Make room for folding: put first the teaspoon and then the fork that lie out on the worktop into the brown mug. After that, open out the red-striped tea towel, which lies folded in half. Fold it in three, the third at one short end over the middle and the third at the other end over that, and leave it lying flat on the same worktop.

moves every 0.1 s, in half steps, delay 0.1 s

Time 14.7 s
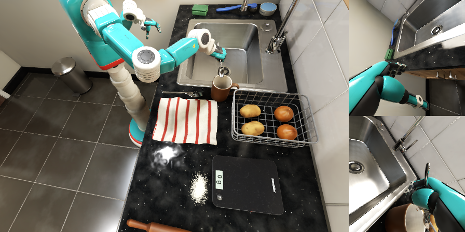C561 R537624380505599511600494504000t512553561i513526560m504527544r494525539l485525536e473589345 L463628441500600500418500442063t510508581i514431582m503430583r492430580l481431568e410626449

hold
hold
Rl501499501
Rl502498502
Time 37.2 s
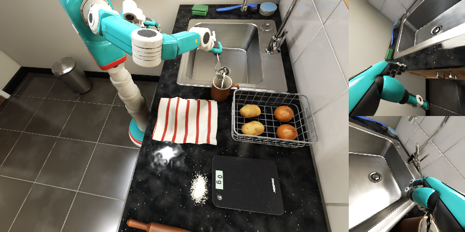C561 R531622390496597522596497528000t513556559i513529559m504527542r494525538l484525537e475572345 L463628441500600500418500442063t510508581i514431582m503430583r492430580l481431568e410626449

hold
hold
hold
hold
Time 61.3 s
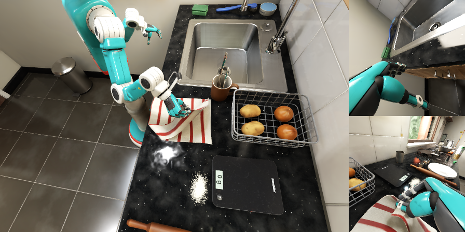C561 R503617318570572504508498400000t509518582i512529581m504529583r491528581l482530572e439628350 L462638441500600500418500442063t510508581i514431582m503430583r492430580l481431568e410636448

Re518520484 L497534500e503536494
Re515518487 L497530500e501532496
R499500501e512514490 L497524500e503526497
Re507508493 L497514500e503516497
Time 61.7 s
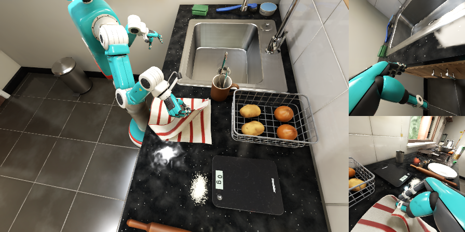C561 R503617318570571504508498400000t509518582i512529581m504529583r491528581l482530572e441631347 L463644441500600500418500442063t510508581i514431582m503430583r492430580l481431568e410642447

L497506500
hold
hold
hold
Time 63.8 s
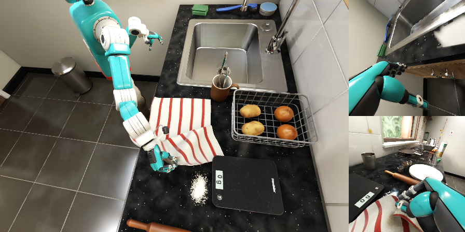C561 R489622271570570487485496401000t509518582i512529581m504529583r491528581l482530572e443619337 L463646441500600500418500442063t510508581i514431582m503430583r492430580l481431568e410644447

R470512453497508500500
R463518466494508503500
R459524479493506505500
R456530489493506505500
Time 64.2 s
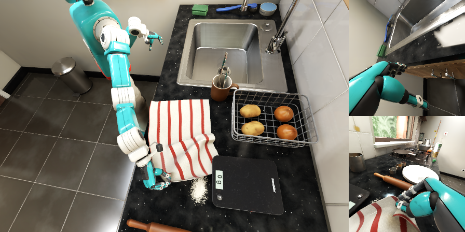C561 R483625262568570481481493402000t509518582i512529581m504529583r491528581l482530572e442616335 L463646441500600500418500442063t510508581i514431582m503430583r492430580l481431568e410644447

R453530492493506505500
R452530494493504505500
R452530494492504506500
R452532494492504506500
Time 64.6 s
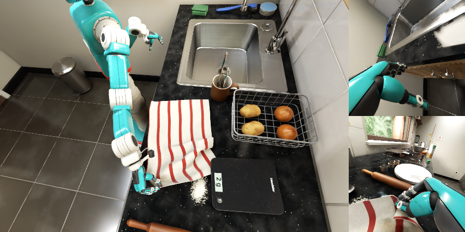C561 R475631260566571476478488403001t510518582i512529581m504528583r491528581l482530572e439619336 L463646441500600500418500442063t510508581i514431582m503430583r492430580l481431568e410644447

R453532492493504505500
R453530492493504505500
R454530493492504506500
R457528493492504506500
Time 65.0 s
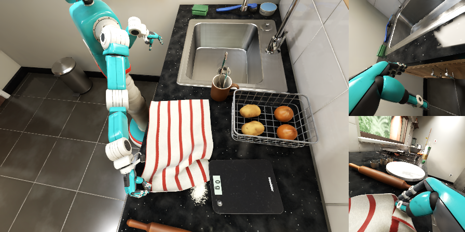C561 R465639258562573469475481405000t510518582i512528581m504528582r491528581l482530572e434621338 L462646441500600500418500442063t510508581i514431582m503430583r492430580l481431568e410644447

R462526495493504505500
R470518497
R480512498499502501500
R490504499499502501500
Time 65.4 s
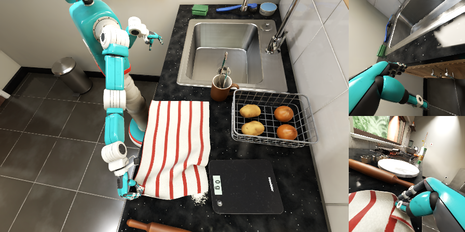C561 R458644256559573465474477406000t510518582i512528581m504528582r491528581l482530572e432621338 L463646441500600500418500442063t510508581i514431582m503430583r492430580l481431568e410644447

R496500502
hold
hold
hold
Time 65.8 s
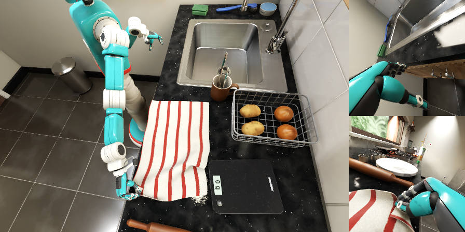C561 R457644256558573464473476407000t510518582i512528581m504528582r491528581l482530572e432622338 L463646441500600500418500442063t510508581i514431582m503430583r492430580l481431568e410644447

hold
Rm499498499
Rt500502499i501503501m499504501r499507501l497506501
Rt499492501i501518504m499518503r498522502l496520502
Rt499484500i501528502m499528501r499530501l500528499
Rt500484500i501527501m500527499r501525499
Rt500489499r502512498l503513497
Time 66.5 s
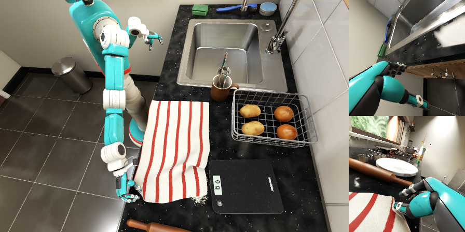C561 R457644256558573464473476407021t510512583i513542585m503543585r490546583l478548574e432622338 L463646441500600500418500442063t510508581i514431582m503430583r492430580l481431568e410644447

Ri500510498m500509498r502506498l501507498
Rl500505498
R496498502
R494498503r500501500
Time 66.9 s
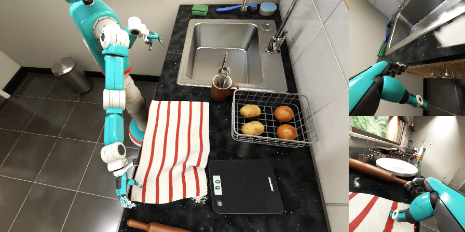C561 R457644256558573464473476407050t510501582i514561583m503561582r492561580l482560572e432622338 L463646441500600500418500442063t510508581i514431582m503430583r492430580l481431568e410644447

R492496503
R487494505
R482494505
R475494507
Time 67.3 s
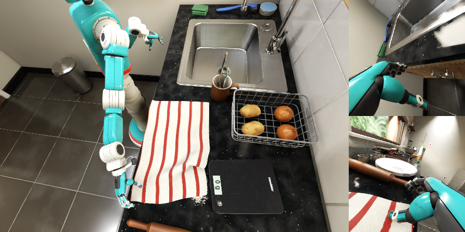C561 R456644256558573464473476407051t510501582i514561583m503561582r492561580l482560572e431622338 L463646441500600500418500442063t510508581i514431582m503430583r492430580l481431568e410644447

R472492507
R471492508
R473490508
R473484508
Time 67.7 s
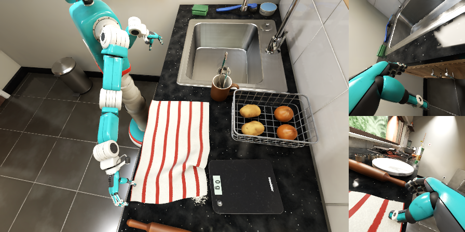C561 R450643258558573464473476407051t510501582i514561583m503561582r492561580l482560572e427623340 L463646441500600500418500442063t510508581i514431582m503430583r492430580l481431568e410644447

R473476508
R475466510
R479458511
R482456511
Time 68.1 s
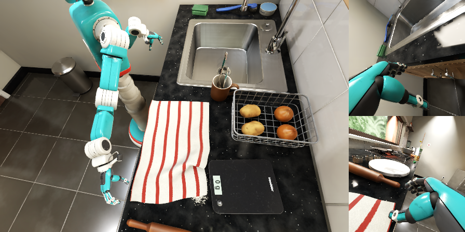C561 R446638259558573464473476407051t510501582i514561583m503561582r492561580l482560572e423623341 L463646441500600500418500442063t510508581i514431582m503430583r492430580l481431568e410644447

R485458511
R488468508
R492480506
R494490503
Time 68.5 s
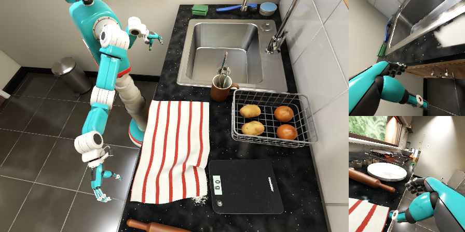C561 R443630261558573464473476407051t510501582i514561583m503561582r492561580l482560572e420622341 L462646441500600500418500442063t510508581i514431582m503430583r492430580l481431568e410644447

hold
hold
hold
R499494501 L499494501
R499484501e490478499 L499482501e501484499
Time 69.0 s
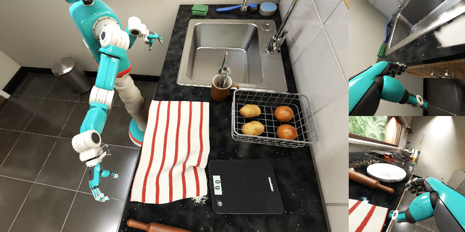C561 R442629261558573464473476407051t510501582i514561583m503561582r492561580l482560572e419622341 L463645441500600500418500442063t510508581i514431582m503430583r492430580l481431568e411644447

R499468501e484458499 L499466501e499466501
R497452500e486446498 L496454502e500454503
R497444500e487446496 L496444502e504452493
R499446501e490448496 L499446501e504452493
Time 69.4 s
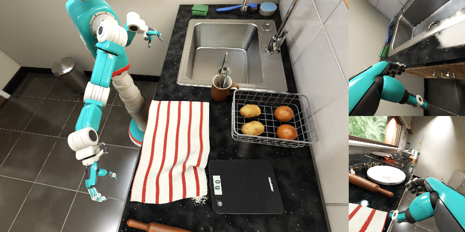C561 R442621261558573464473476407051t510501582i514561583m503561582r492561580l482560572e416612341 L462638441500600500418500442063t510508581i514431582m503430583r492430580l481431568e411636447

R499450501e491450498 L499452501e501454496
R499454501e491452498 L499456501e500456500
R497456503e491452498 L499458501e502456504
R497462503e493456499 L499464501e499456516
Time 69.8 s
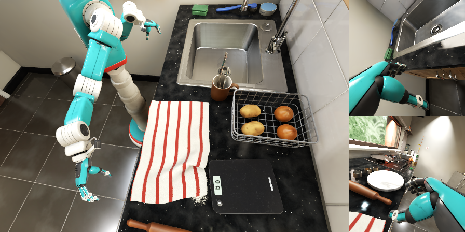C561 R442611261558573464473476407051t510501582i514561583m503561582r492561580l482560572e414602341 L462627441500600500418500442063t510508581i514431582m503430583r492430580l481431568e411626447

R499476501e494464500 L499478501e495464514
hold
hold
R499498501
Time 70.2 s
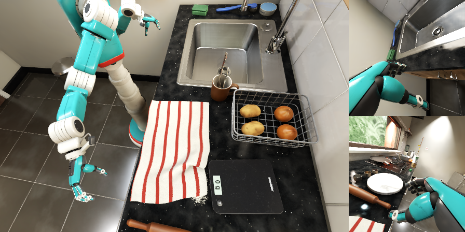C561 R442607261558573464473476407051t510501582i514561583m503561582r492561580l482560572e413597341 L462624441500600500418500442063t510508581i514431582m503430583r492430580l481431568e410622449

L499496501
hold
R499498504
R502502510499496501500
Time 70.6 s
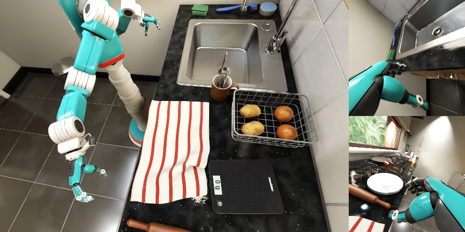C561 R442607261558573464473476407051t510501582i514561583m503561582r492561580l482560572e413597341 L463623441500600500418500442063t510508581i514431582m503430583r492430580l481431568e411622449

R508506518499492504500
R517512532498484509500
R525518547498476511500e495526523
R531522558496470513500e494532530
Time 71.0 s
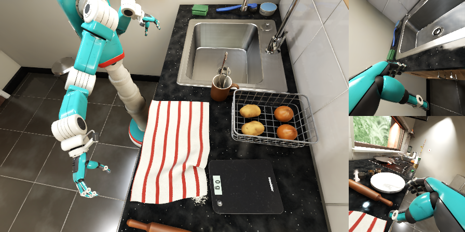C561 R444609264558575467480474406051t510501582i514561582m503561582r492561580l482560572e411599343 L462623441500600500418500442063t510508581i514431582m503430583r492430580l481431568e411622449

R535524562494468516500
R537526566495466517500
R537528566495466517500
R535528565495466517500
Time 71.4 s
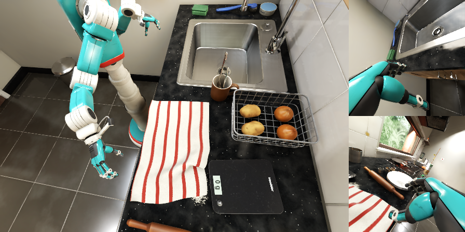C561 R452615279555581479508469405051t510501582i514561582m502561582r492561580l482560572e408605351 L463623441500600500418500442063t510508581i514431582m503430583r492430580l481431568e411622449

R537528566495466517500
R537528566495466517500
R538526565495466517500
R538526565495466517500
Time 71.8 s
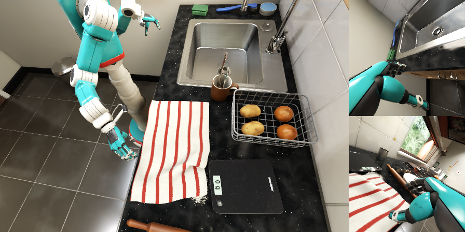C561 R460621293548587488535468412051t510501582i514561582m502561582r492561580l482560572e406607356 L463623441500600500418500442063t510508581i514431582m503430583r492430580l481431568e411622449

R537528566495466517500
R537528566497466519500
R538528568495466517500e493492499
R540528569495468517500e490484491
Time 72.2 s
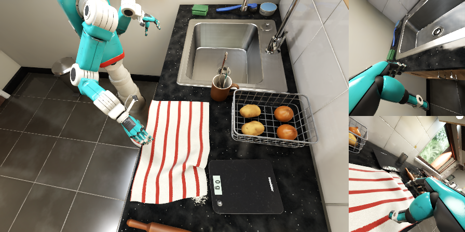C561 R467627305539592494556471423051t510501582i514561582m502561582r492561580l482560572e405608357 L463623441500600500418500442063t510508581i514431582m503430583r492430580l481431568e411622449

R538528571496468516500e494482483 L497500500
R538530571496466516500e505494486
R541530570495466517500e516504488
R543530572495466517500e523506483
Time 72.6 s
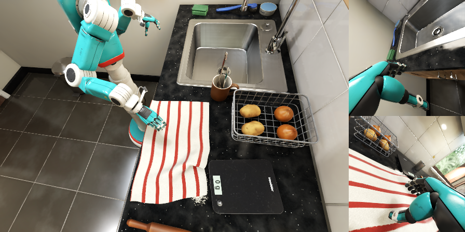C561 R477634322527596499578477442051t510501582i514561582m502561582r492561580l482560572e405606355 L463624441500600500418500442063t510508581i514431582m503430583r492430580l481431568e411621449

R541530573495466517500
R540530572495466517500
R540528572495466517500
R538528568496470516500
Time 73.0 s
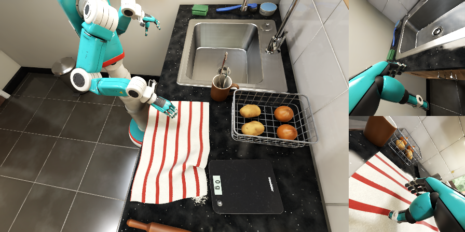C561 R484640335516599500591485461051t510501582i514561582m502561582r492561580l482560572e410608353 L463624441500600500418500442063t510508581i514431582m503430583r492430580l481431568e411621449

R534524561496472516500
R524518544498478511500
R515510528497486506500
R506504514
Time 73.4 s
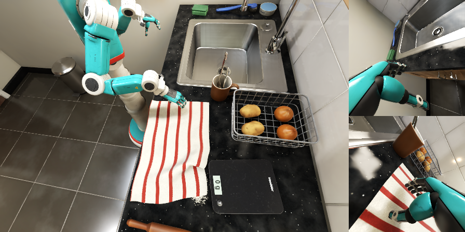C561 R492646348505600499598495482051t510501582i514561582m502561582r492561580l482560572e419612351 L463624441500600500418500442063t510508581i514431582m503430583r492430580l481431568e411621449

R500500506500498500500
hold
hold
R497510500
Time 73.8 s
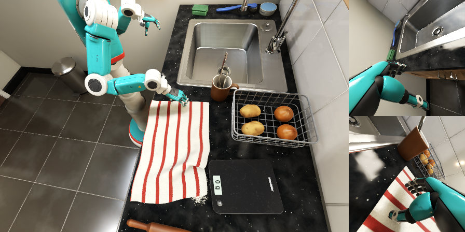C561 R493646349504600499599496483051t510501582i514561582m502561582r492561580l482560572e420612351 L463624441500600500418500442063t510508581i514431582m503430583r492430580l481431568e411621449

R497522500
R497530500
R497530500
R496520502
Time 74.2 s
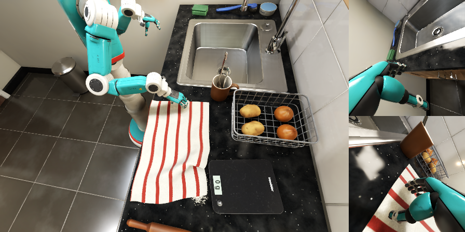C561 R493651349504600499599496483051t510501582i514561582m502561582r492561580l482560572e420613352 L463624441500600500418500442063t510508581i514431582m503430583r492430580l481431568e411621449

R499510504
R500504511
R502502518e506502500
R504502528t503501501e508502497
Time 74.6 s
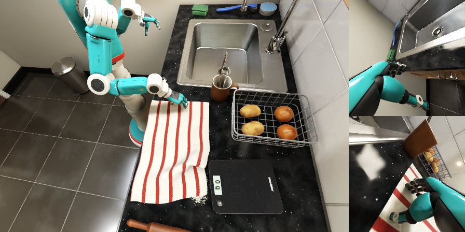C561 R493653351504600499599496483051t507500581i514561582m502561582r492561580l482560572e421614353 L462624441500600500418500442063t510508581i514431582m503430583r492430580l481431568e411621449

R506502535t504501501e509506505
R507502539t505501501
R507502539t507502501e512510514
R506502538e513506504
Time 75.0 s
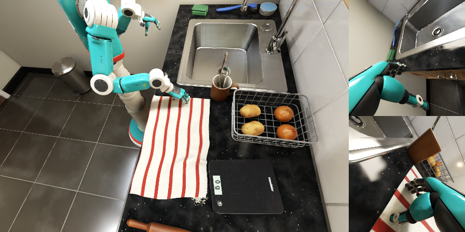C561 R495653359504600499599496484052t506499582i514561582m502561582r492561580l482560572e423615355 L463624441500600500418500442063t510508581i514431582m503430583r492430580l481431568e411621449

R506500532t508503501
R502498524t508504501
R499494516
R492484509500500500500
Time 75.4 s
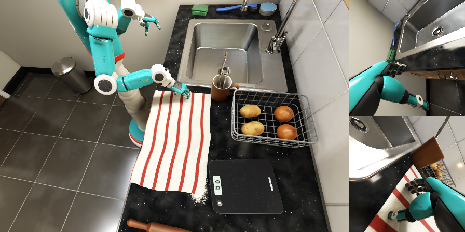C561 R496653363504600499599496484051t511501582i514561582m502561582r492561580l482561571e424616356 L463624441500600500418500442063t510508581i514431582m503430583r492430580l481431568e411621449

R482474505t502502500
R458474507496500499500t497499499e468482487
R433484511492500500500t496498499e448468480
R416494515490500502500e440456477
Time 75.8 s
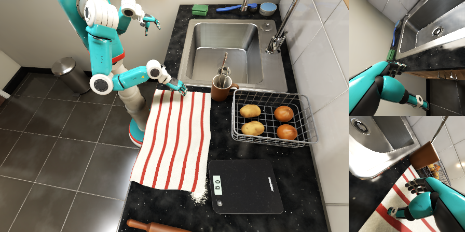C561 R488649365503600496599496484049t512502582i514561582m502561582r492561580l482561571e417613353 L463624441500600500418500442063t510508581i514431582m503430583r492430580l481431568e411622449

R414500516492500503500t498499500e441450478
R431500513493500502500e455458483
R451500509t499500500e471470490
R473500505e487484493
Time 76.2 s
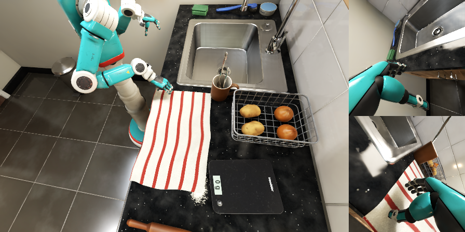C561 R474649368502600491599496484050t510501582i514561582m502561582r492561580l482561571e408604350 L463624441500600500418500442063t510508581i514431582m503430583r492430580l481431568e411622449

Re497494497
hold
hold
R497506503t500498500i500501500m500501500r500501500l500502499e504502498
R497512506e508502497
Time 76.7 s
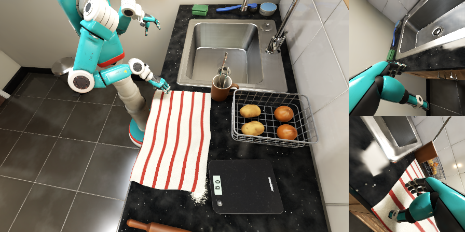C561 R473649368502600491599496484050t510501582i514561582m502561582r492561580l482561571e407603350 L463624441500600500418500442063t510508581i514431582m503430583r492430580l481431568e411622449

R500516506e511506497
R502518507e513508498
R499516504499500499500e511504497
R497510503e508500494
